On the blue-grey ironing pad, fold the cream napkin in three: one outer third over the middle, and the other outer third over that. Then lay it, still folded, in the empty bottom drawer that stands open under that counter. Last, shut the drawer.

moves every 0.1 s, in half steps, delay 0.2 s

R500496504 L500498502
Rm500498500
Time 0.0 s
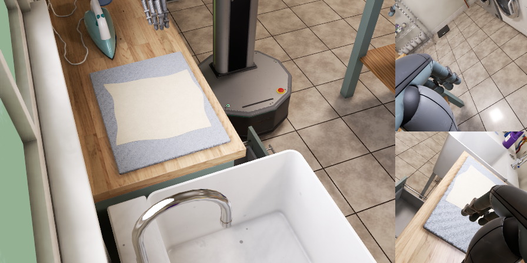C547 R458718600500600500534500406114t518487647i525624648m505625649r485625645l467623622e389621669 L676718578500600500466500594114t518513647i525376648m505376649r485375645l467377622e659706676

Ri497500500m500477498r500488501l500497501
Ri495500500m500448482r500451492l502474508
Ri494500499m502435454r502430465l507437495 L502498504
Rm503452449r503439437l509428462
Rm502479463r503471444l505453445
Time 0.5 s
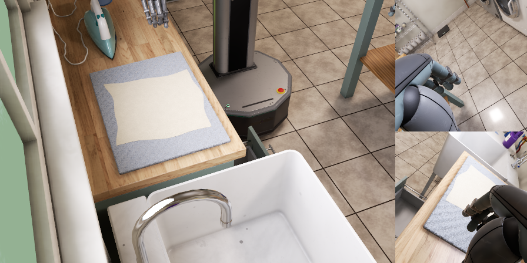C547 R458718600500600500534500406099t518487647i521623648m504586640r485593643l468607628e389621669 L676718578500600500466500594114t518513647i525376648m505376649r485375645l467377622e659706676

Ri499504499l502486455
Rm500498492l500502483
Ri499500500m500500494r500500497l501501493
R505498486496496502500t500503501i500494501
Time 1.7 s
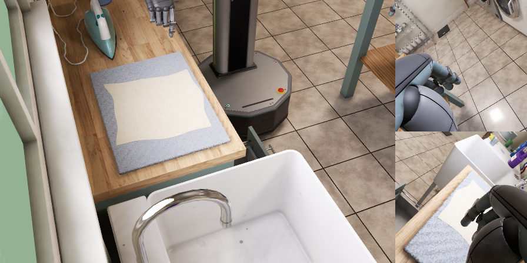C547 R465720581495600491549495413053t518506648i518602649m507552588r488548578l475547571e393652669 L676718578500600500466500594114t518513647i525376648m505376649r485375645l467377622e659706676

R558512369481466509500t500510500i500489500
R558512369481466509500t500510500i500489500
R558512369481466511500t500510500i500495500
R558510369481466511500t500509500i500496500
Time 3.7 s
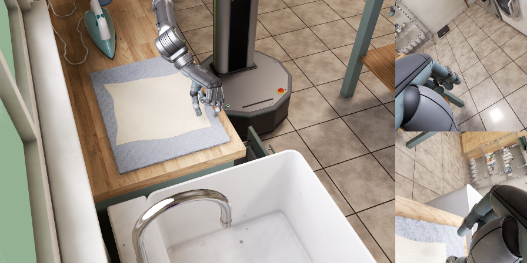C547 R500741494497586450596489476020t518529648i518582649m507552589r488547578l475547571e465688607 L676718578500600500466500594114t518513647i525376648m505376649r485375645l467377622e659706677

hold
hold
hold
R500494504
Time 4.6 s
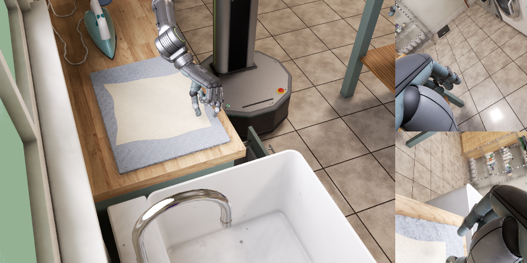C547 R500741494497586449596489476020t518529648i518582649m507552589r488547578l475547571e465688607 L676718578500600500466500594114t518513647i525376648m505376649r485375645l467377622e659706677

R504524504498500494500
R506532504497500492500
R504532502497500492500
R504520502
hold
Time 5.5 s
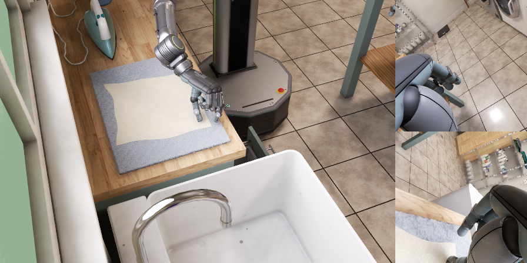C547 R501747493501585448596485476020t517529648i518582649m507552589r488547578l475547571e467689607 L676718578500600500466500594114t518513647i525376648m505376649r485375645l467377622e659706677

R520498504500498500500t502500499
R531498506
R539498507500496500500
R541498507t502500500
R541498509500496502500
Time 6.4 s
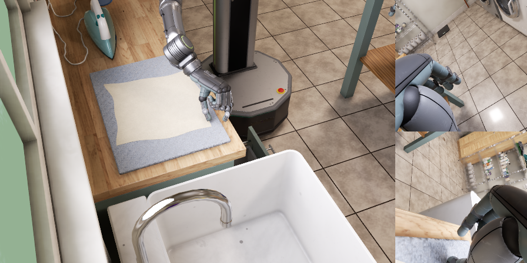C547 R509747494501586448597486478020t517529647i518582649m507552589r488547578l475547571e471691607 L676718578500600500466500594114t518513647i525376648m505376649r485375645l467377622e659706677

Rt502501501
hold
hold
Rt502502500
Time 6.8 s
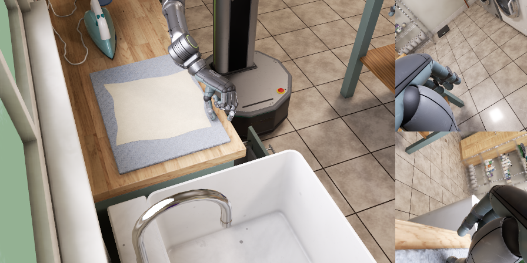C547 R512747495501586448597487480021t518528648i518582649m507552589r488547578l475547571e472691606 L676718578500600500466500594114t518513647i525376648m505376649r485375645l467377622e659706677

R500498502
R492488501500504496500
R482478499500508496500
R464478499500508496500
R452482498t499500500
R448494498
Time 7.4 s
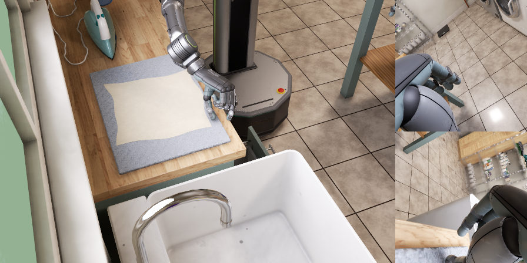C547 R511745494501586448596485477019t519530648i518582649m507552589r488547578l475547571e471691607 L676718578500600500466500594114t518513647i525376648m505376649r485375645l467377622e659706677

R452502500t499499500
R466512501t499499500
R482518501
R494514502
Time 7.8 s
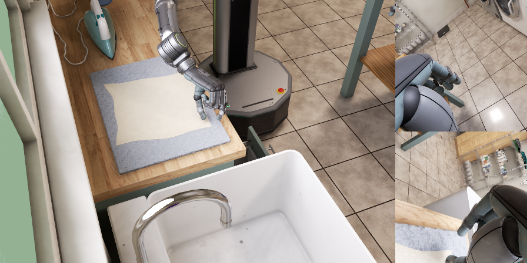C547 R503745493501586448596484476019t519530648i518582649m507552589r488547578l475547571e467690607 L676718578500600500466500594114t518513647i525376648m505376649r485375645l467377622e659706677

hold
hold
hold
R506502504
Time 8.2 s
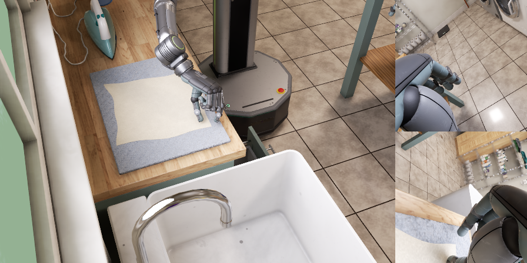C547 R501747493501586448596485476019t517530648i518582649m507552589r488547578l475547571e467689606 L676718579500600500466500594114t518513647i525376648m505376649r485375645l467377622e659706677

R514502505500498500500t502498500
R520502504
R527502506
R529502506500498500500t504501500
R527502506t504502500
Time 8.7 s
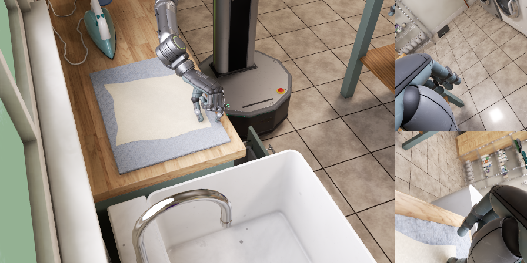C547 R502747493501585448596485476022t516527648i518582649m507552589r488547578l475547571e468689606 L676718578500600500466500594114t518513647i525376648m505376649r485375645l467377622e659706677

R521502506500498500500t505503500
hold
Rt506504500
hold
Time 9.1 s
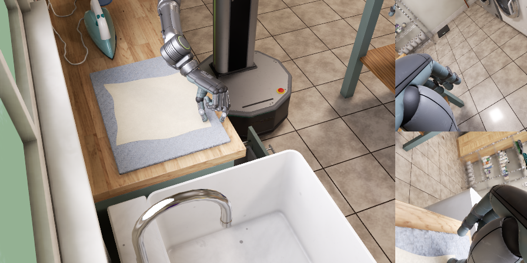C547 R506747493501585448596485477022t516527648i518582649m507552589r488547578l475547571e469690606 L676718578500600500466500594114t518513647i525376648m505376649r485375645l467377622e659706677

hold
R502490506t506498500i500504500
R502480506t506493500i500508500
R502480504502500502500t505487500i500511500
R502484502502500506500t502483499i500511500
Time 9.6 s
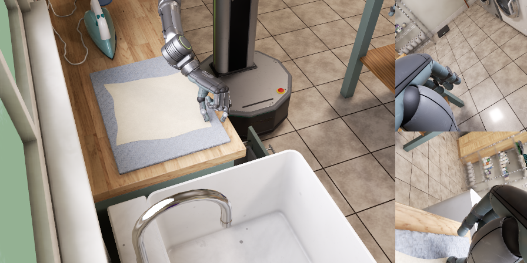C547 R506747494501585448596486478020t518529648i518583649m507552589r488547578l475547571e470690606 L676718578500600500466500594114t518513647i525376648m505376649r485375645l467377622e659706677

R504490500503500508500t497487500i500511500
R504494500501502508500t496489500i500511500
R506496498501502510500t496491500i500511500
R506496498501502510500t498492500i500509500
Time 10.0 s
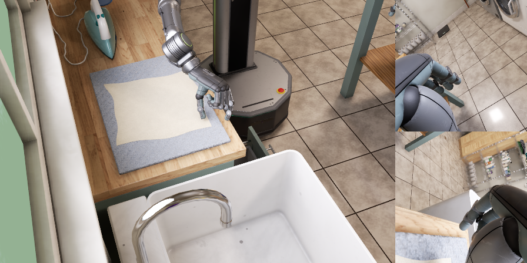C547 R507745494499586449597488478043t522513648i518596649m507552589r488547578l475547571e470690606 L676718578500600500466500594114t518513647i525376648m505376649r485375645l467377622e659706677

R506496498503500510500t499495500
R506496500503500510500
R504496500503500510500
R504498500503502510500
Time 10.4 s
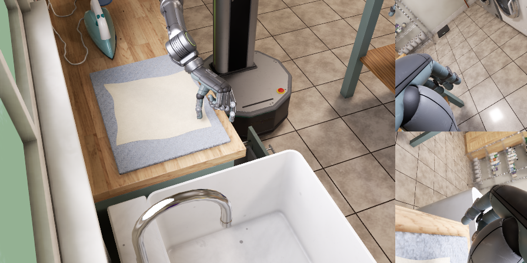C547 R507745493494586450597493477059t518503648i518608649m507552589r488547578l475547571e471689605 L676718578500600500466500594114t518513647i525376648m505376649r485375645l467377622e659706677

R504498500501502510500
R506498500501502510500
R506496500501502510500
R504496500503500508500
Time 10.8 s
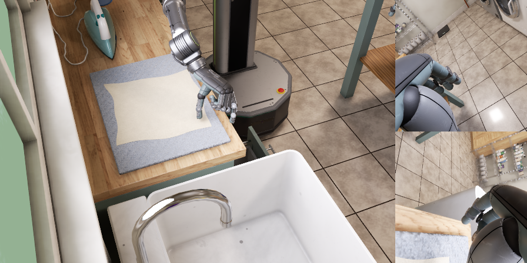C547 R507745492490587451597498476060t518502648i518608649m507552589r488547578l475547571e473688604 L676718578500600500466500594114t518513647i525376648m505376649r485375645l467377622e659706677

R504502500502500506500
R502510502
R500516504
R500518504
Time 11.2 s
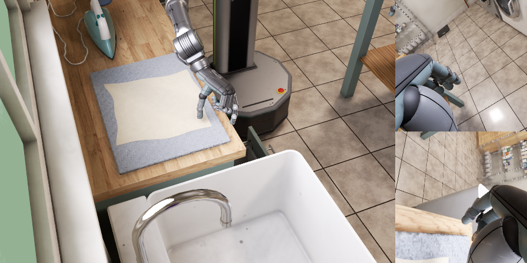C547 R508745492486587452597503476060t518502648i518608649m507552589r488547578l475547571e475688603 L676718578500600500466500594114t518513647i525376648m505376649r485375645l467377622e659706677

hold
hold
hold
hold
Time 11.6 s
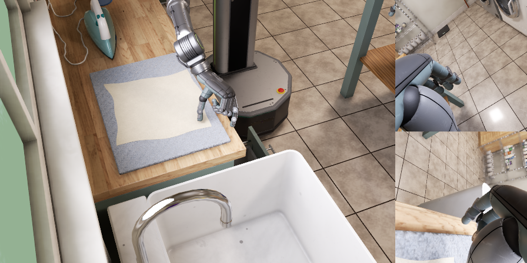C547 R508748492485587452597503476060t518502648i518608649m507552589r488547578l475547571e477688602 L676718578500600500466500594114t518513647i525376648m505376649r485375645l467377622e659706677

R500498504
hold
R504498504
R508500503500500502500
R514500505
R518500505
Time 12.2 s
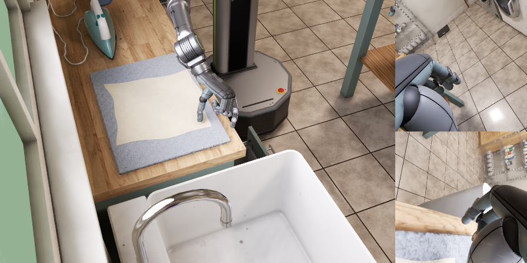C547 R508748492485587452597504476060t518502648i518608649m507552589r488547578l475547571e477688602 L676718578500600500466500594114t518513647i525376648m505376649r485375645l467377622e659706677

R525498506500500502500
R529498508500498502500t501502501
R533498508t502503501
R537498509500498502500
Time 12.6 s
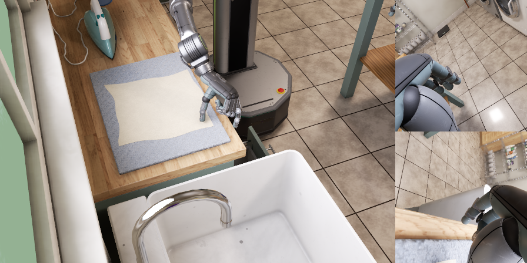C547 R511749492484587453597505476061t517501648i518608649m507552589r488547578l475547571e478688602 L676718578500600500466500594114t518513647i525376648m505376649r485375645l467377622e659706677

R537498509t502504500
R537498509500498502500t502504500
R529498508
R518498505t503503500
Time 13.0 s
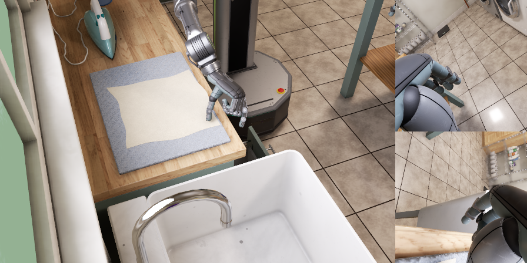C547 R516749493483586453597506477061t517502648i518608649m507552589r488547578l475547571e481689603 L676718578500600500466500594114t518513647i525376648m505376649r485375645l467377622e659706677

hold
hold
R502498504
hold
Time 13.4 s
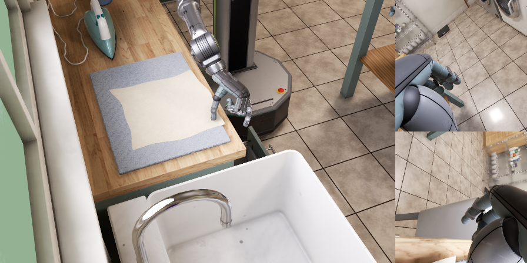C547 R519749493483586453597507478060t518503648i518608649m507552589r488547578l475547571e484690603 L676718578500600500466500594114t518513647i525376648m505376649r485375645l467377622e659706677

hold
R498494504t501506500i500496500
R496490506500500496500t500509500i499492500
R492488507t500511500i499490500
R490490507500500500500t500511500i500489500
R490492505t500511500i500489500
R490494505t500511500i500489500
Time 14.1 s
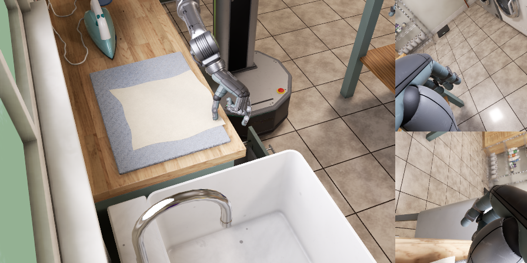C547 R519748493484587453597506478048t518510648i518601649m507552589r488547578l475547571e483690603 L676718578500600500466500594114t518513647i525376648m505376649r485375645l467377622e659706677

R490496505t500510500i500489500
R490496505500500502500t500509500i500494500
R490496505t500503500i500495500
R492496505500500504500t500502500i500495500
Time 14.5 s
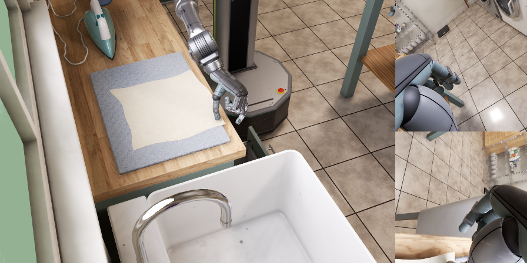C547 R517748494483587453597507478029t518523648i518588649m507551589r488547578l475547571e482690603 L676718578500600500466500594114t518513647i525376648m505376649r485375645l467377622e659706677

R492498507500500504500t500502500i500496500
R492498507500500506500t501508499i501491498m500500499r500500499
R492500507501500508500t500499500i500499500m500501500r500501500
R492498505501500508500t500501500i500498500
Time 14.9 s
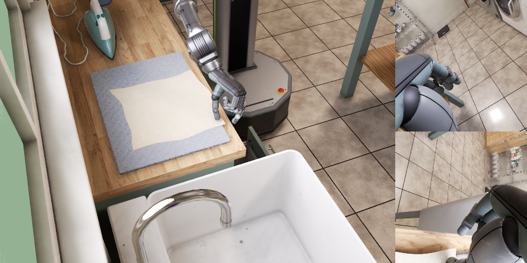C547 R516748494482586453597508478021t518528648i518583649m507551589r488547578l475547571e481690604 L676718578500600500466500594114t518513647i525376648m505376649r485375645l467377622e659706677

R492500505503500510500t501509498i501490498m500500498r500501498l500500499
R492500505503500510500t500500501i499501500m500500501r500500501l500500501
R492502505503502510500m500500501r500500501l500500501
R494502504501502510500t499494501
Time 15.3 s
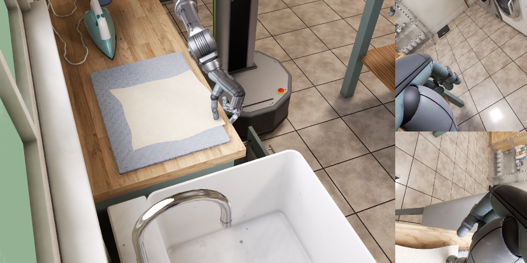C547 R514748494479586453597512478016t518532647i519578649m507552588r488548578l475547570e481690604 L676718578500600500466500594114t518513647i525376648m505376649r485375645l467377622e659706677

R496500504501500508500
hold
hold
hold
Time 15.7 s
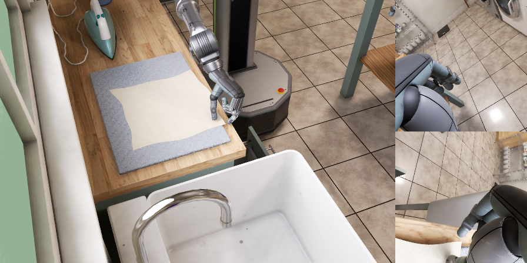C547 R513749495474585455596517478018t518530648i518581649m507552589r488548579l475547571e482690603 L676718578500600500466500594114t518513647i525376648m505376649r485375645l467377622e659706677

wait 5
R498498504500500504500t500503500i500497500
R496498506503500508500t500505500i500496500
R494498506503500512500i500496500
R494496504503500512500t500501500i500499500
